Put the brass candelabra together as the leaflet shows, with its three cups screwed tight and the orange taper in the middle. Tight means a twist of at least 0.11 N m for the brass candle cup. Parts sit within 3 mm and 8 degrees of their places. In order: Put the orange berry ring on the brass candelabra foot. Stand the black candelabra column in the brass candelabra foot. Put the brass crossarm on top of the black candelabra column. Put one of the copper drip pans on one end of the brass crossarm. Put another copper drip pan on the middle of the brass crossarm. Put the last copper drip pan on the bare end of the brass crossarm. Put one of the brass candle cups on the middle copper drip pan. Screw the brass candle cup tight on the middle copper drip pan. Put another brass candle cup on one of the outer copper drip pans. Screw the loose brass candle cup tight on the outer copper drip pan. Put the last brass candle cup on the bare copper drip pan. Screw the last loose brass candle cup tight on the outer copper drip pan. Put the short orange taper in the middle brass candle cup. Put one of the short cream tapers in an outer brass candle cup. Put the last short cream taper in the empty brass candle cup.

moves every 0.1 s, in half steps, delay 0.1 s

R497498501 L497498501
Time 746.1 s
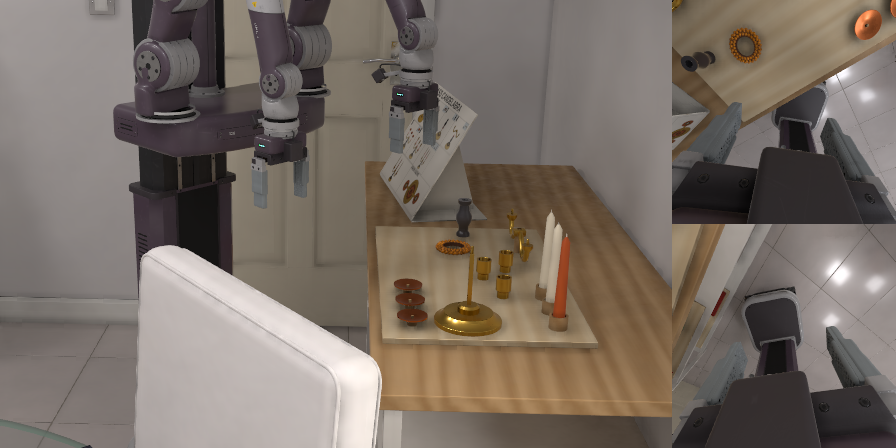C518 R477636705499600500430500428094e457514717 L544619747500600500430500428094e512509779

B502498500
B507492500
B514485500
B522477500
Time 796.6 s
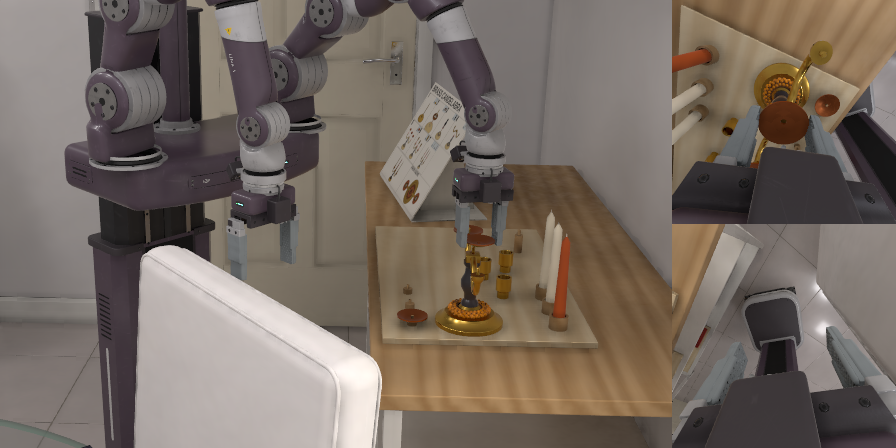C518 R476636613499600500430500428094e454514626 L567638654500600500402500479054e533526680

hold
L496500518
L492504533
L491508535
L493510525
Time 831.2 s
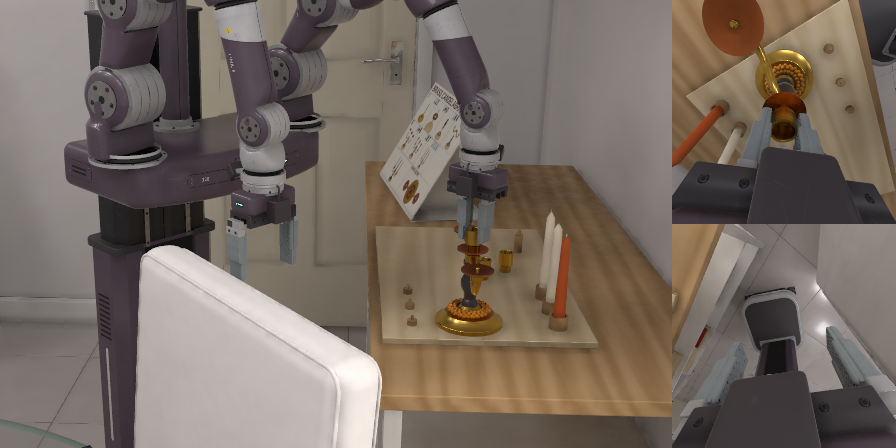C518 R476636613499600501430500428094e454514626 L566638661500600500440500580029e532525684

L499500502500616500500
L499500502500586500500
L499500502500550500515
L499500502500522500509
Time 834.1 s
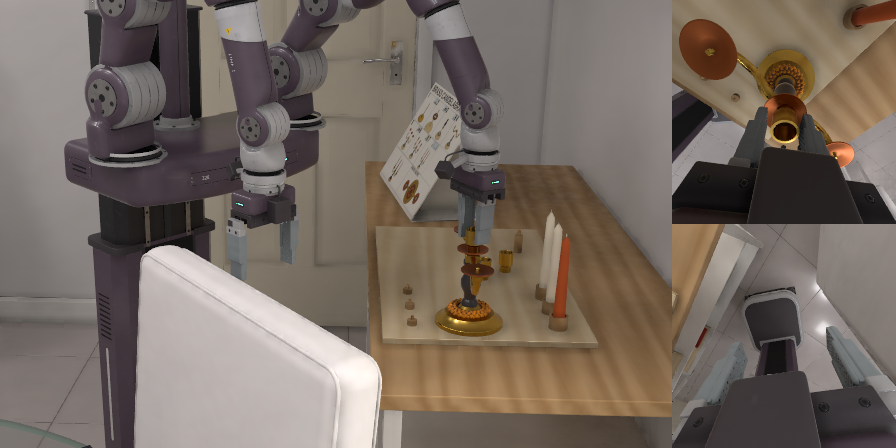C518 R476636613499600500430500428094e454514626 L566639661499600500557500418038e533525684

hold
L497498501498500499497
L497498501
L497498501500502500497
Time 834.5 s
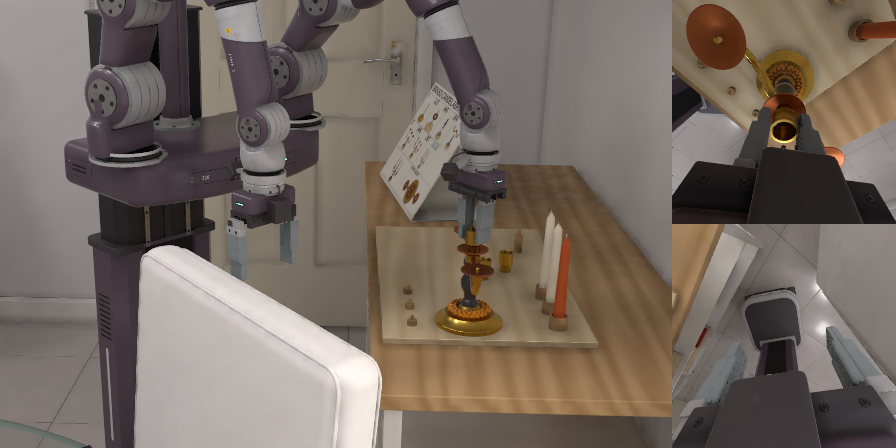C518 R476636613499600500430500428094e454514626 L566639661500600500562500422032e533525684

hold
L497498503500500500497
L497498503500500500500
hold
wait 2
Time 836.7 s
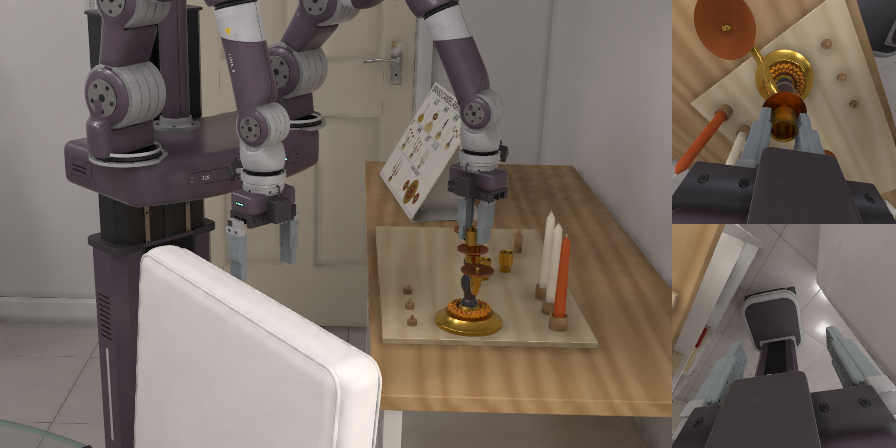C518 R476636613499600500430500428094e454514626 L566639661500600500434500575030e533525684

L497498501
L497498501500500500500
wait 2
L497498501500530500500
L497498501500558500500
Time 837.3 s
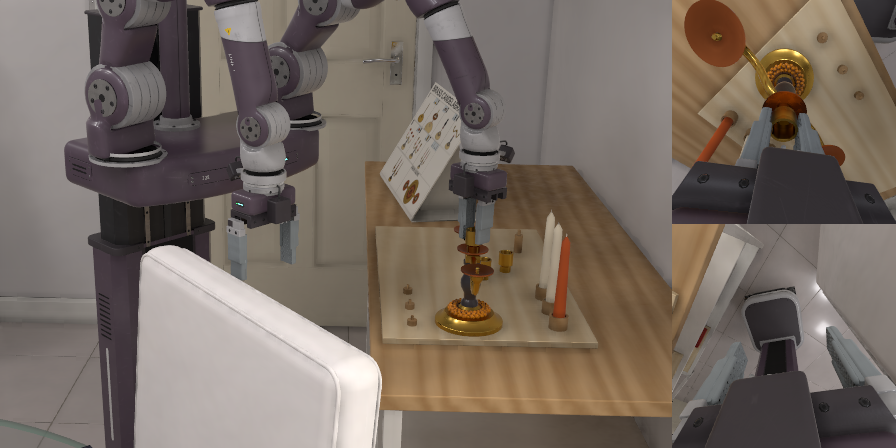C518 R476636613499600500430500428094e454514626 L566639661500600500440500580029e532525684

L497498501500570500497
L497498501500566500497
L497498501500544500500
hold
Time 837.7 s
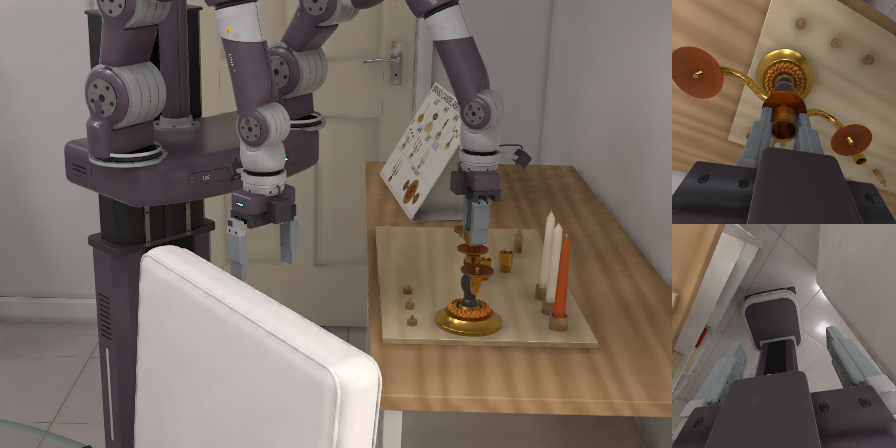C518 R476636613499600500430500428094e454514626 L566639661500600500484500599029e532525684

L497498501500504500507
hold
hold
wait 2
L497498501500500500515
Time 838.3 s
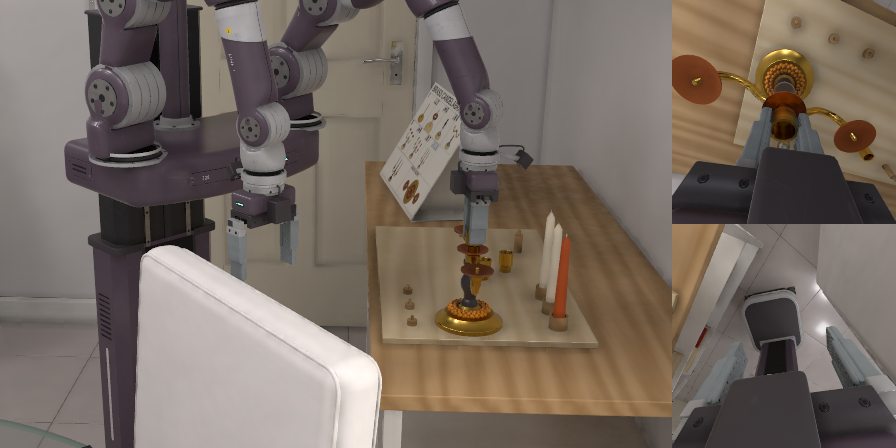C518 R476636613499600500430500428094e454514626 L566639661500600500486500599029e532525684

hold
hold
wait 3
L497484501
L499468504500496500500
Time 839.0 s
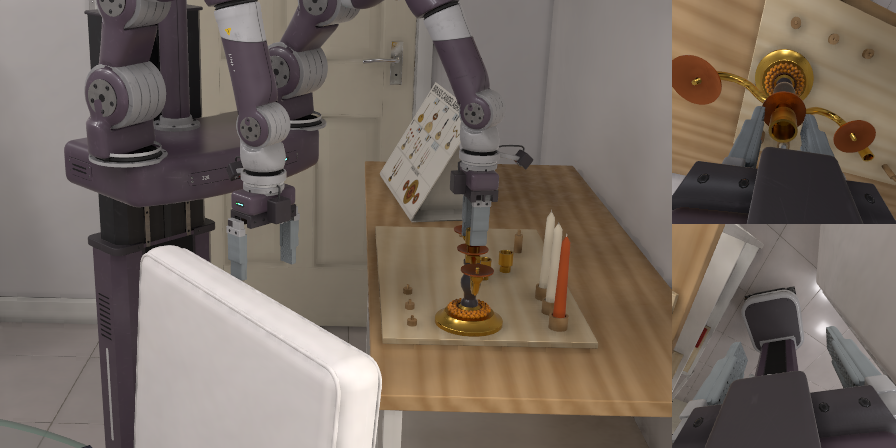C518 R476636613499600500430500428094e454514626 L566638661500600500486500599044e532524684

L505454515500474500500
L510450529500448500500
L518462549500428500500
L525482565500420500500
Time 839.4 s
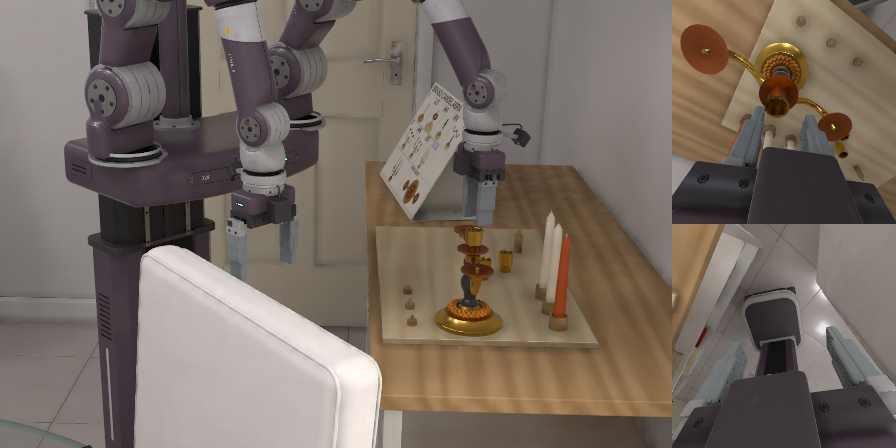C518 R476636613499600501430500428094e454514626 L568629665500600499461501592044e530520688

L527500570502416501500
L524510569502416501500
L523516564502416501500
L522520561500414500500
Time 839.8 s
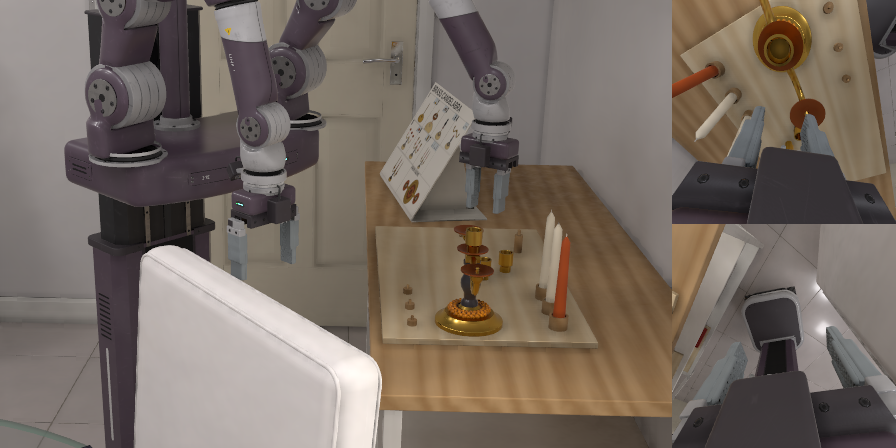C518 R476636613499600501430500428094e454514626 L575630681500600499412500547044e534519697

L521522559501414498500
L520522556503416499500
L520522554503416499500
L518524554500416500500
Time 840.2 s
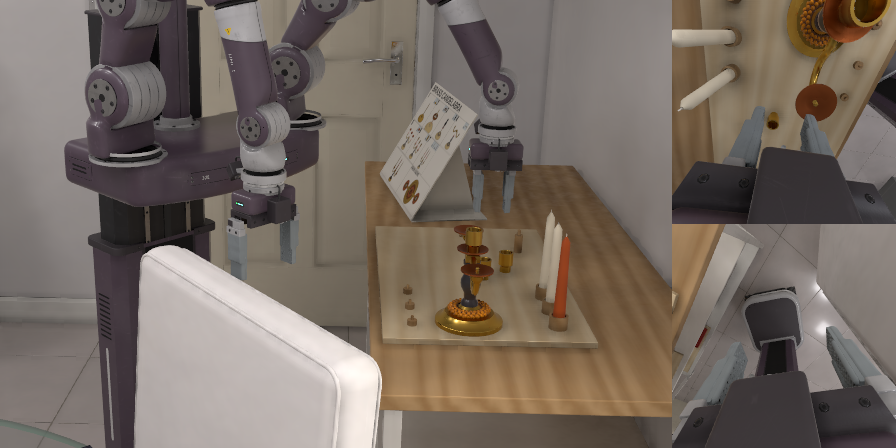C518 R476636613499600500430500428094e454514626 L580635693500600500401500486044e539523703

L518526554500416500500
L519528552503416499500
L519528552503416499500
L519530552501416498500
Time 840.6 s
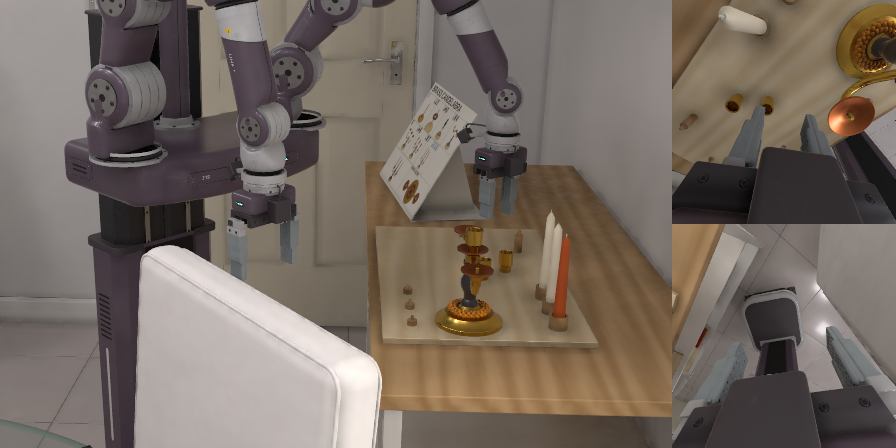C518 R476636614499600500430500428094e454514626 L584641704500600500428500431044e544528709

L517532553500416500500
L517534553500416500500
L518536554501416498500
L520540554503416499500
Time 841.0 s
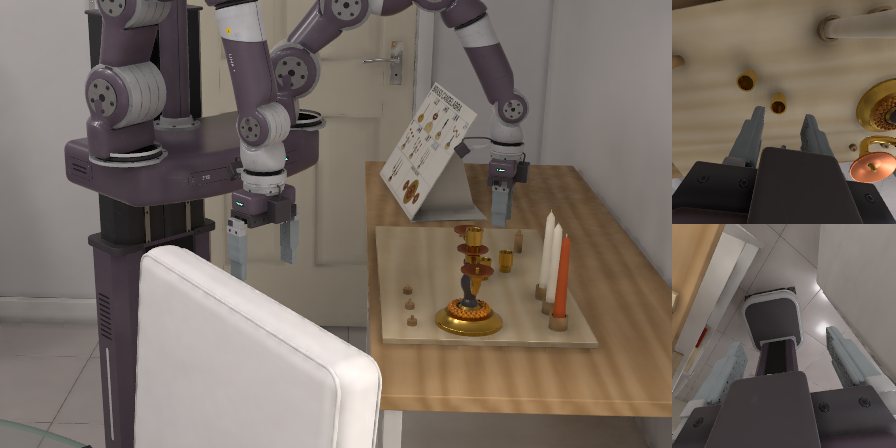C518 R476636614499600500430500428094e454514626 L588648714499600499474499403044e547533714

L520546554503416499500
L519550552501420498500
L513548539501432498500
L507542526501448498500
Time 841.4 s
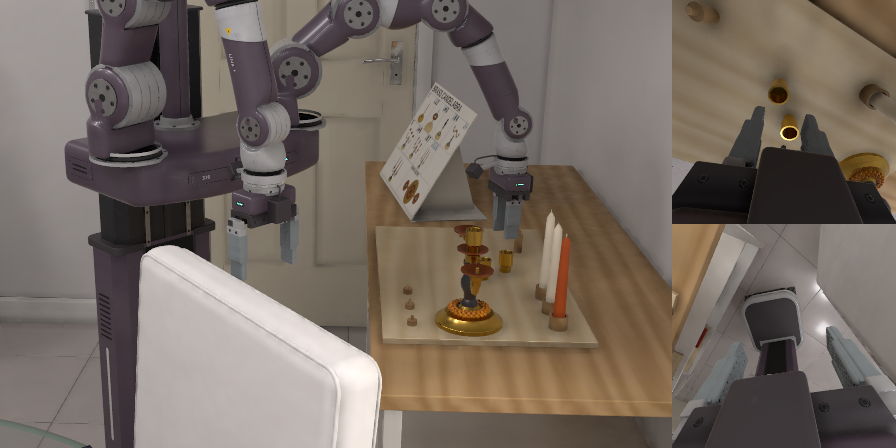C518 R476636614499600500430500428094e454514626 L593659725499600499533500405044e552543721

L504524512501472498500
hold
L498498499
hold
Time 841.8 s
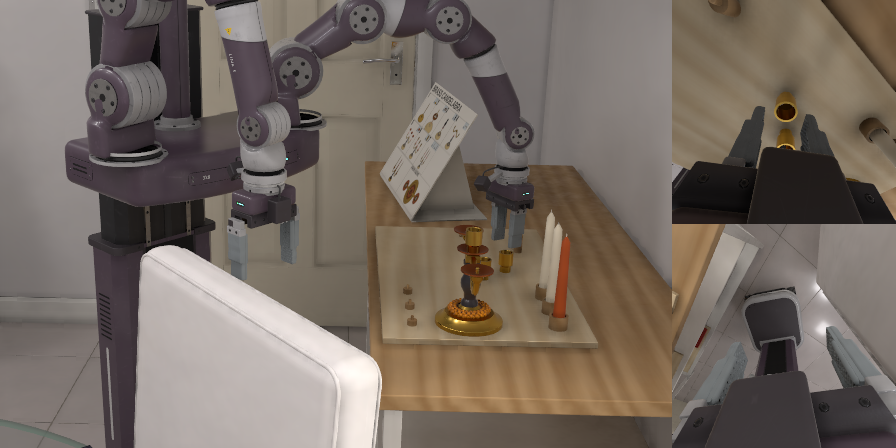C518 R476636613499600500430500428094e454514626 L594663727500600500549500413044e554549724

Re489506507 L496502499500500500500
L499520497
L501538496
L501540498
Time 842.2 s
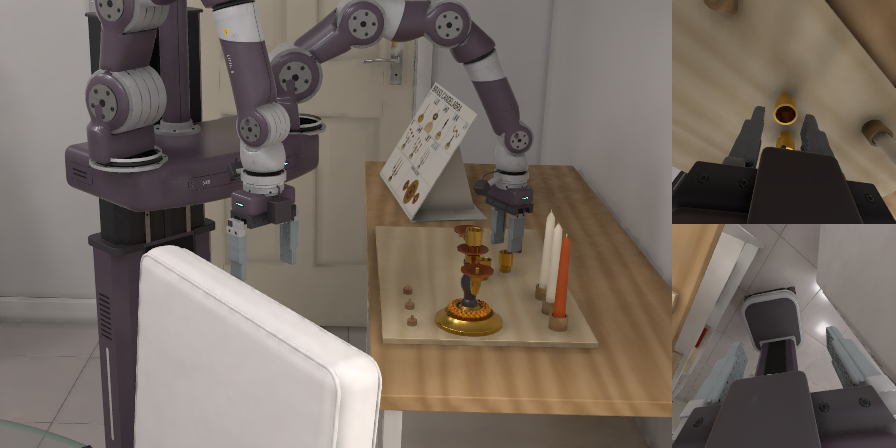C518 R476636614499600500430500428094e452515627 L594666727500600500549500413044e554551724

L498536499
L498520499
hold
hold
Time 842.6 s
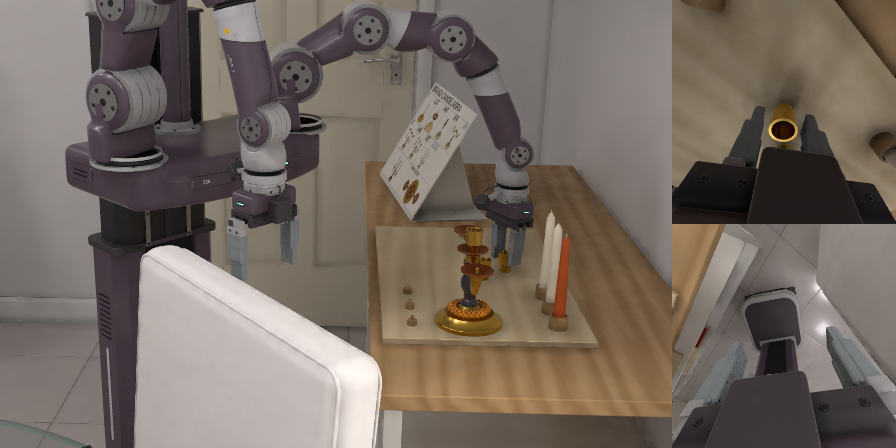C518 R476636614499600500430500428094e452515627 L594673727500600500549500413044e556557724

L496496500501500498460
L497498501500500500460
L498498499500500500464
hold
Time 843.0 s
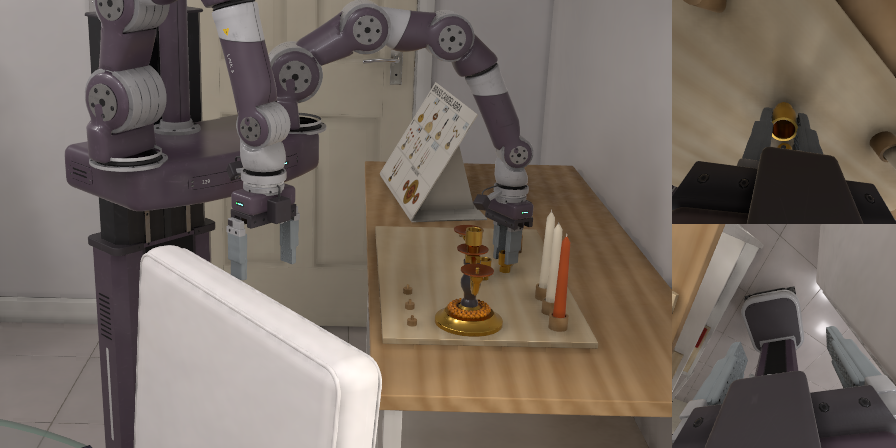C518 R476636614499600500430500428094e452515627 L594673727500600500549500413027e556557724

L498496499
L497486501
L497474501
L498464499
L498460499
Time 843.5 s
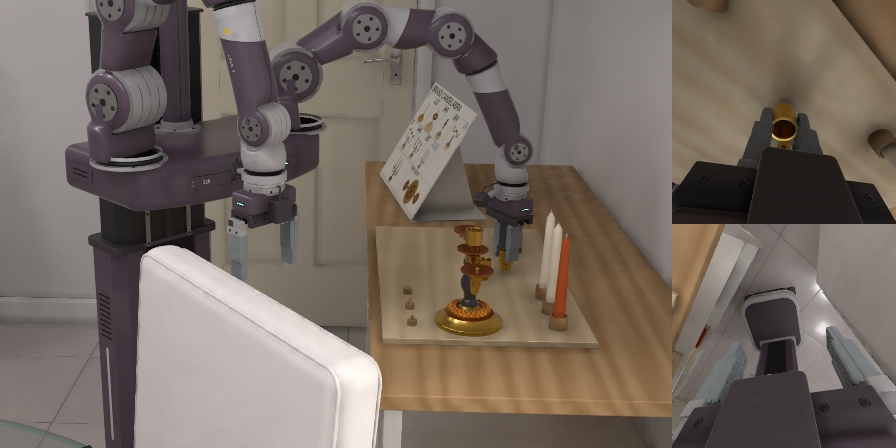C518 R476636614499600500430500428094e452515627 L594670727500600500549500413027e555554723

L496472499
L497488501
hold
hold
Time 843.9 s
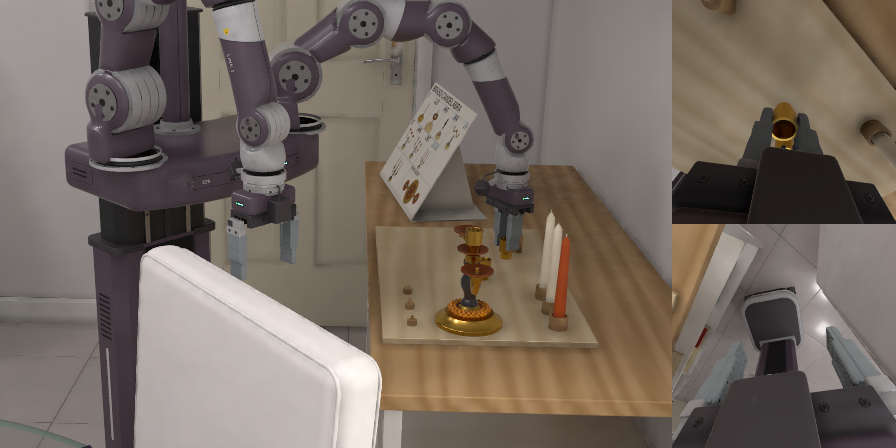C518 R476636613499600500430500428094e452515627 L594665727500600500549500413027e555551723

L495472496500482500500
L489446490500462500500
L477426475500438500500
L467420462500420500500
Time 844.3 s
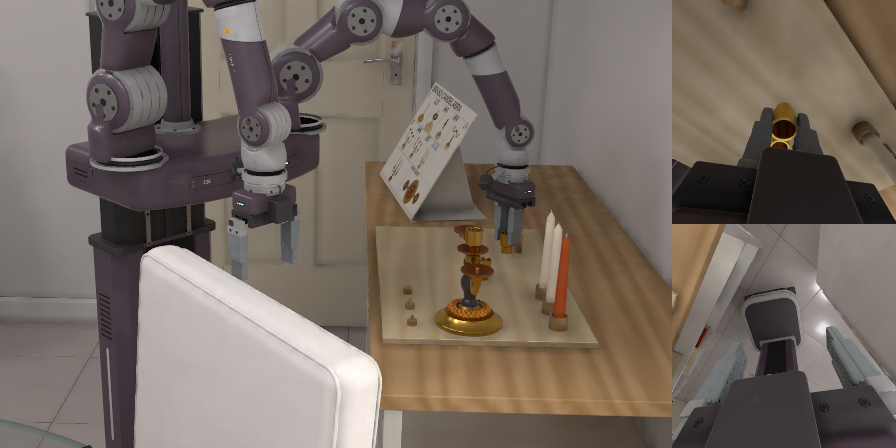C518 R476636614499600500430500428094e452515627 L594660726500600500560500420027e553546723

L460424453500412500500
L455436449499410502500
L453446444499410502500
L453452442499410502500
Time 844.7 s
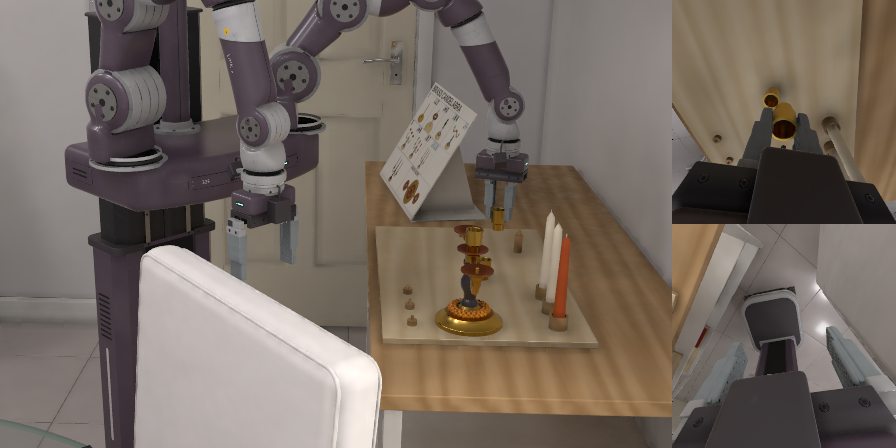C518 R476636613499600500430500428094e453515627 L585644715500600500597500477027e543529715

L450456439500408500500
L446458437498408499500
L442462432497410501500
L439468428499414502500
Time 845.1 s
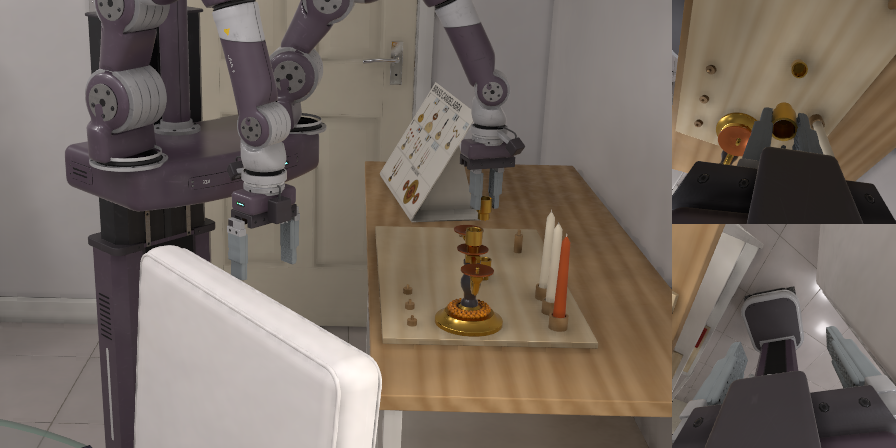C518 R476636613499600500430500428094e453515627 L575635703501600500591499542027e534520708

L445482435499426502500
L455494449499446502500
L473500471497470501500
hold
